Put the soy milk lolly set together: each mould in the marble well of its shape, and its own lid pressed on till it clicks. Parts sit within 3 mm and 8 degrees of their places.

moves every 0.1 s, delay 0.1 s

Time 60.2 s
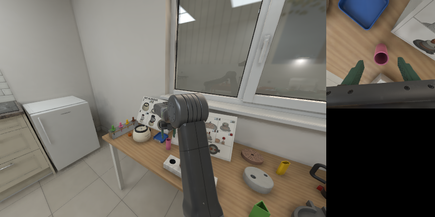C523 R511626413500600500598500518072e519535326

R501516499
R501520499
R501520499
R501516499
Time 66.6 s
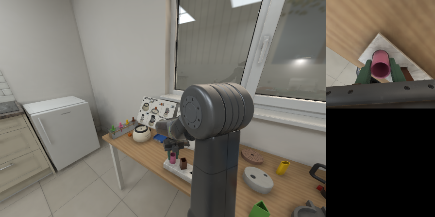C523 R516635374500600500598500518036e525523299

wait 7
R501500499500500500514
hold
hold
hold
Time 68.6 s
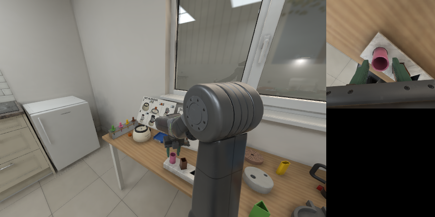C523 R516627374501600500598499518050e526522295

R530480476500502500500
R537489470500503500500
R541497468500504500500
R543500467500504500500
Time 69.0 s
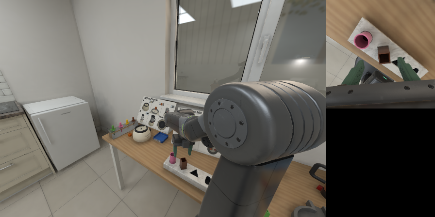C523 R530620363500600501599500515076e532520282

R543499466500504500500
R543499466499503500500
R544500467499503499500
R544501468500504499500
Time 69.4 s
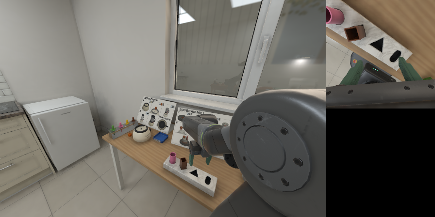C523 R549619349499600500600501509076e534520268

R543500467500504499500
R543500467499504499500
R544499467499504499500
R544500467499503499500
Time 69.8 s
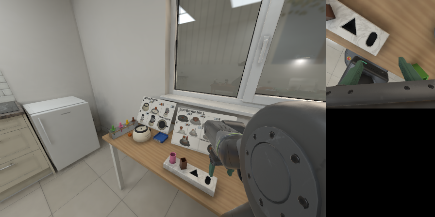C523 R568619334499600500600501503076e531520260

R543501467499503499500
R542502468500504499500
R540502469500504499500
R533507474
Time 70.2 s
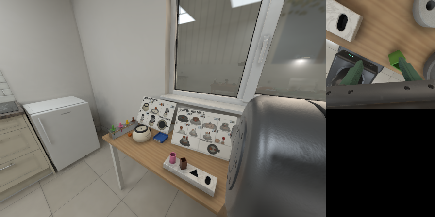C523 R586620320499600501600501498076e527520261

R525512481499501499500
R515513489
R506510496
R502505499
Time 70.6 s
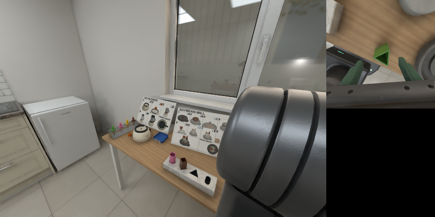C523 R595624312500600501600500496076e529520267

hold
hold
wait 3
R499501501
hold
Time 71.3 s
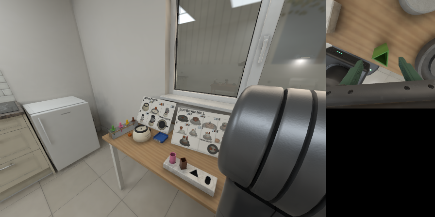C523 R596625312500600500600500496076e529520268

hold
hold
R500505500500503500484
R499511500500505500500
R498517499500507500500
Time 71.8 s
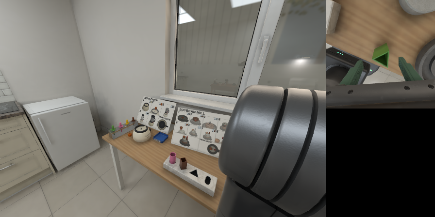C523 R596626312500600500600500494076e530520268

R498522499500509500500
R499521499500506500500
R500516500
R500510500
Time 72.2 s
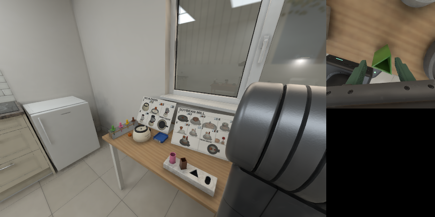C523 R595635312500600500599500484060e534520272

R500506500
hold
hold
R500500500500500500460
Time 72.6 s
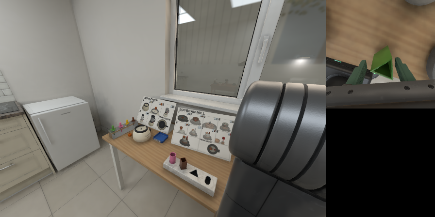C523 R595638312500600500599500484060e536520274

R500500500500500500460
R500500500500500500460
R499500500500500500460
R499500500500500500460
hold
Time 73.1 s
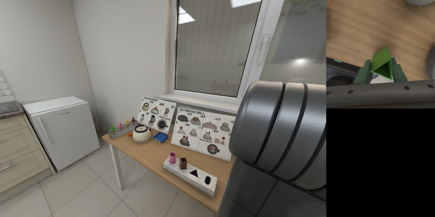C523 R595638312500600500599500484040e536520274

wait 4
R500494500
R500486501
R500473500
R500462500
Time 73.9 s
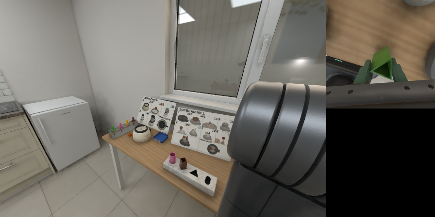C523 R595635312500600500599500484040e534520272

R498455501
R496453504500499500500
R487458511
R477467518499498501500
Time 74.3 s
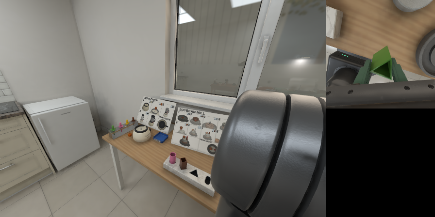C523 R594616313501600500599499484040e525520263

R469482526
R464494531500499500500
R460499533501499500500
R458499533501498501500
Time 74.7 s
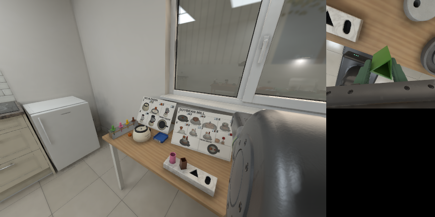C523 R581607323501600499599499486040e525521255

R458500532
R459501532
R460501533501499501500
R461502533500498501500
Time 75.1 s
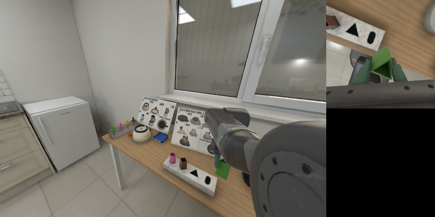C523 R563606338501600500599499488040e531521255

R462507531
R466513527501499501500
R475524520501499501500
R485532512
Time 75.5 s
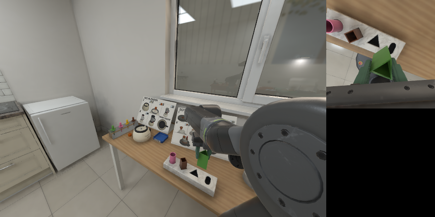C523 R547609351501600500600499490040e535520264

R494532506
R499526502
R501517501
R500510500
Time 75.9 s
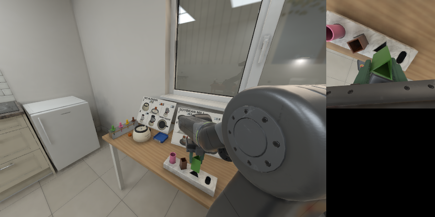C523 R543622354500600500600500490040e534520273

hold
hold
hold
R500501500500499500500
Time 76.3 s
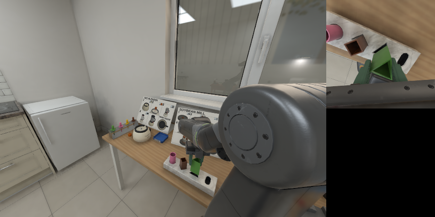C523 R543625354500600500600500490040e534520275

R500504500500498500500
R499506500
R499505500
R500505500
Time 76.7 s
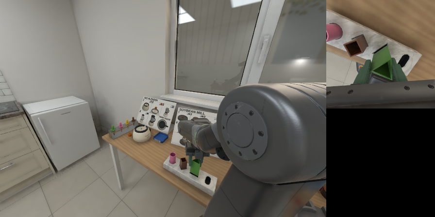C523 R543626354500600500600500492040e534520276

R501505500
R500505500
R500505500
R500505500
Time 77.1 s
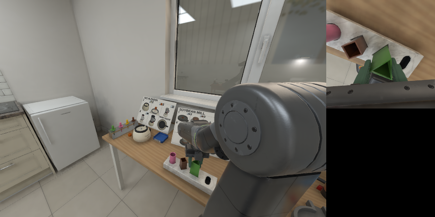C523 R543629355500600500600500492040e534520277

R500505500
R500505499
R501505499
R501505500
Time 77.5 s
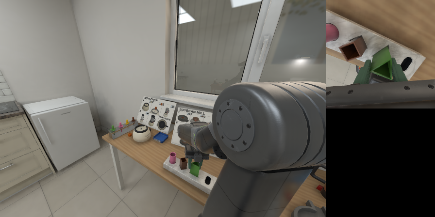C523 R543631355500600500600500492040e534520279

R500506500
R500505500
R500505500
R500505500
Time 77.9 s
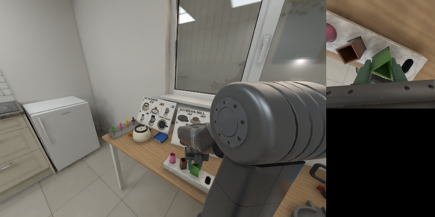C523 R543634355500600500600500492040e534520281

R500504500
R500502500
hold
hold
R500501499500500500515
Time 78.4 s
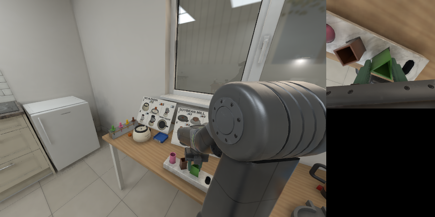C523 R543635355500600500600500492040e533520282

hold
hold
hold
hold
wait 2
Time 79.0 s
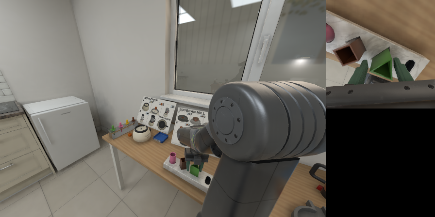C523 R543635355500600500600500492055e533520282

hold
R501493500
R501486500
R502476500
R505469500500501500503
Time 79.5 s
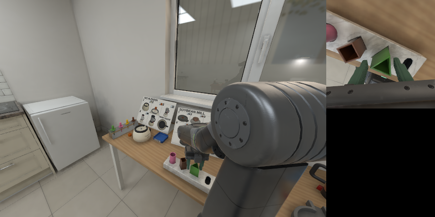C523 R543631355500600500600500492055e534520280

R518471501500504500500
R533478502500508500500
R543487503499512500500
R549495502499515500500
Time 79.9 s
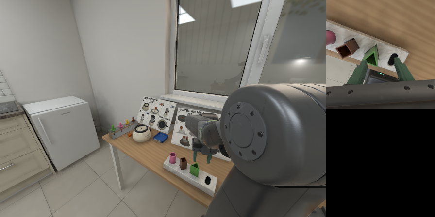C523 R553620355500600500599500483058e534520275

R552500503500516499500
R553501504500517499500
R552501504500517499500
R552501502500516499500
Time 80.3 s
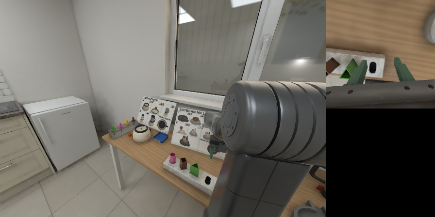C523 R576619357500600500591500459058e537520282

R552501502500516499500
R552502503500517500500
R552501503500517500500
R553500502500517499500
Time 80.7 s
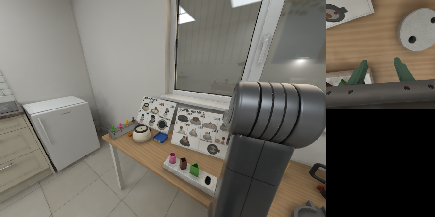C523 R599620358499600500578501438058e544522292

R552500502500517499500
R550501503500516499500
R550500504500516499500
R551499504500516499500
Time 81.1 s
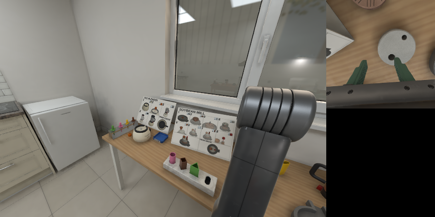C523 R622620359499600500560500420058e556526302

R551500504500516499500
R551501503500516499500
R551501503500516500500
R551500503500516500500
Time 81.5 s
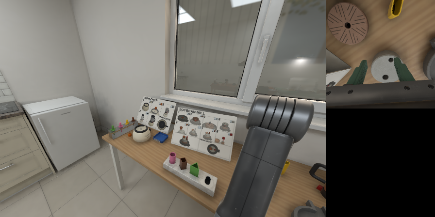C523 R645620361500600499538500407058e570533310

R550500502500516499500
R547502502500514499500
R537507501501510499500
R526511500501505499500
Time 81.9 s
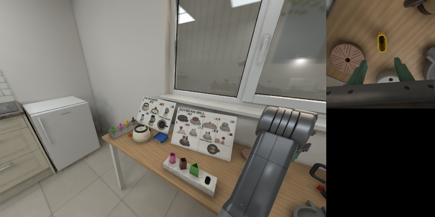C523 R667621362499600499516499401058e586544317

R513510500500502499500
R505509500
hold
R499501500
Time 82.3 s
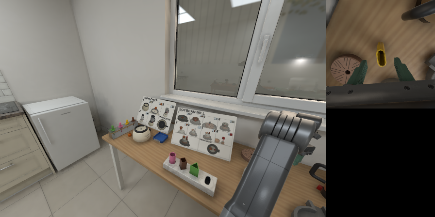C523 R672626362500600499513499401058e592550319

hold
R499499500
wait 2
R499498499
R498498499
hold
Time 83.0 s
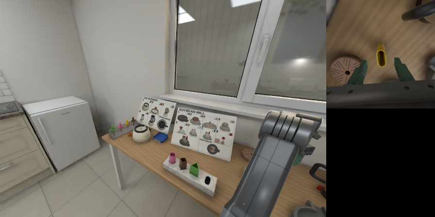C523 R672626362500600500513500401058e592550319

hold
hold
R499504499500499500484
R499509499
R499516499500498500500
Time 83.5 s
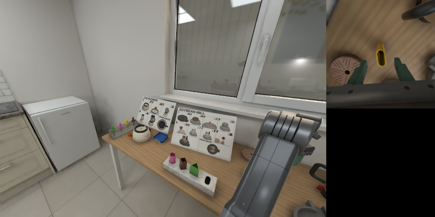C523 R672626362500600500513500401058e592550319

R499520499500497500500
R500519499
R500515499
R499510499
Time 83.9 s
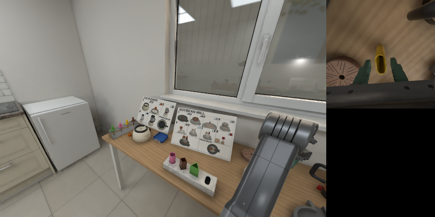C523 R672634362500600500516500401042e593551320

R499505499
R499502500
hold
hold
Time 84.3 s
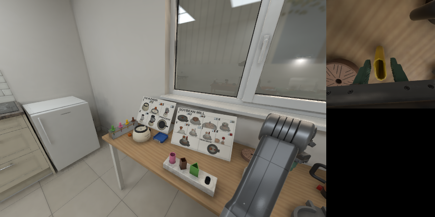C523 R672638362500600500516500401042e594552320

R499499499500500500460
R499499499500500500460
R499499500500500500460
R499499500500500500467
hold
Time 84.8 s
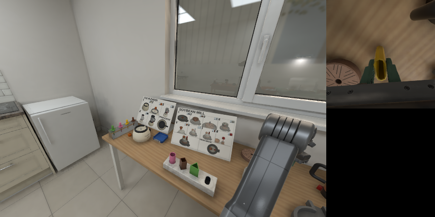C523 R672638362500600499516500401021e594552320

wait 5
R500493499
R500484499
R500472500500499500500
R499461501500498500500
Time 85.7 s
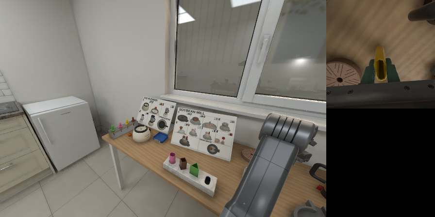C523 R673635362500600499516500401021e594551320

R497453500500495500500
R494450499500492500500
R483457498500492500500
R469469496500492500500
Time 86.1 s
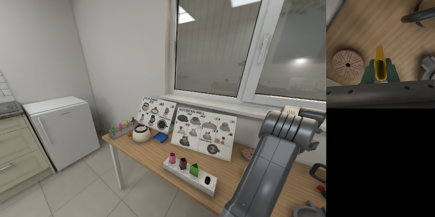C523 R672615362500600500524500403021e590548318

R457482494500491500500
R451493493500491500500
R449498492500491500500
R448499492500491500500
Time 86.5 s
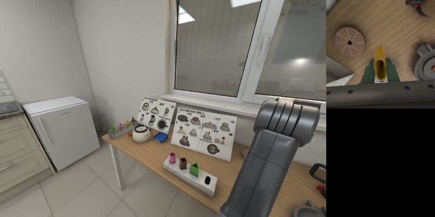C523 R655607360500600500536500407021e576536311

R448499491500491501500
R448499491500491501500
R447499491500491500500
R447499492500491500500
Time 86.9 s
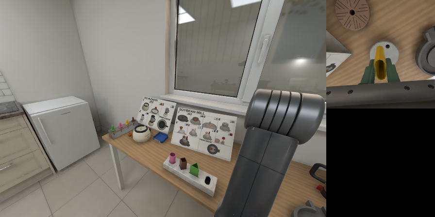C523 R632607356500600500549500413021e560527301

R447499492500491501500
R448499491499491501500
R449499491500491500500
R449499491500491500500
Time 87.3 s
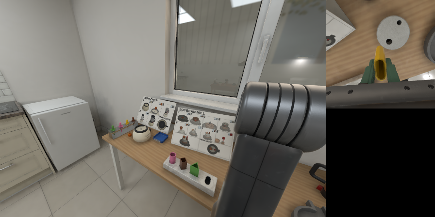C523 R608607352500600499561499421021e546522290

R449499491500491501500
R449499492500491501500
R448500493500491501500
R449501493500491501500
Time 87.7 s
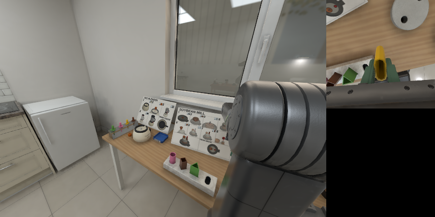C523 R586607349501600500572499430021e536520276

R451505494500491501500
R455510494500491501500
R467521495500493501500
R480530497500496501500
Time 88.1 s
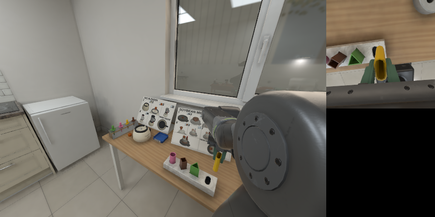C523 R564609346501600500581499441021e533520264

R491530499
R497524499500499500500
R500517499
R500510500
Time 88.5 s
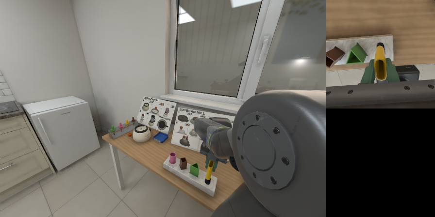C523 R558622345500600499583499444021e534520267

R500504500
hold
hold
hold
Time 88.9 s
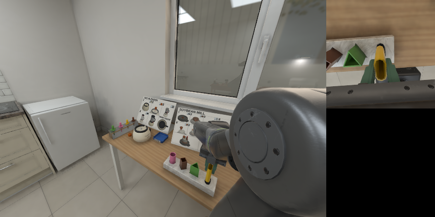C523 R558624345500600499583499445021e534520269

hold
hold
R501501500
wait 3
R501501500
R501502500
R501504500
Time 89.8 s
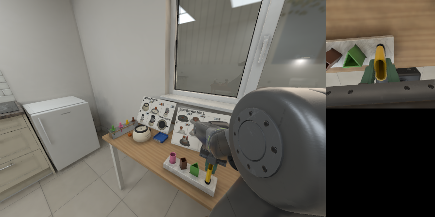C523 R559625345500600499583499444021e534520269

R501505500
R500505500
R500505499
R500505499
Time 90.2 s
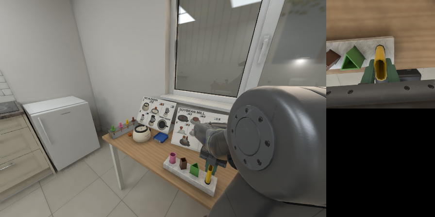C523 R559627345500600499583499444021e534520271

R500505500
R500505500
R500505499
R500505499
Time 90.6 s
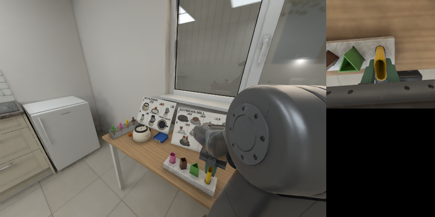C523 R559629345500600499583499444021e534520272

R500505500
R500505500
R500505500
R500505500
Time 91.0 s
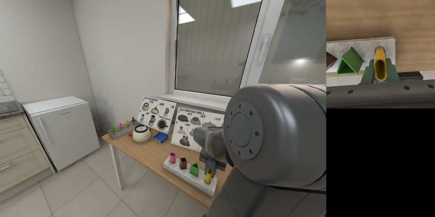C523 R559632345500600499583499444021e534520274

R500505500
R500505499
R500504499
hold
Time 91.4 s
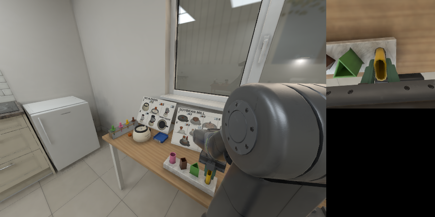C523 R559634345500600499583499445021e535520275

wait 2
R501500500500500500515
hold
R500500500
hold
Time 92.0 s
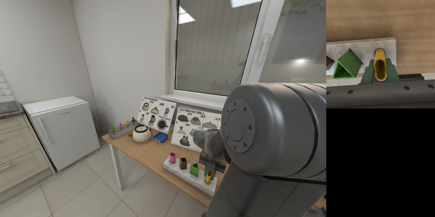C523 R559635345500600499583499444021e535520276

hold
hold
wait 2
R500493500
R500485501
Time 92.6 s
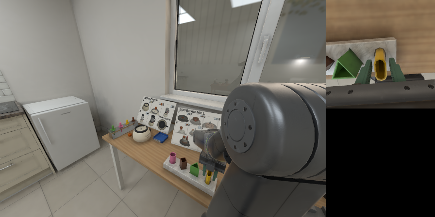C523 R559635345500600499583499445036e535520276

R499474502
R497465505500500500524
R489466514
R480473525
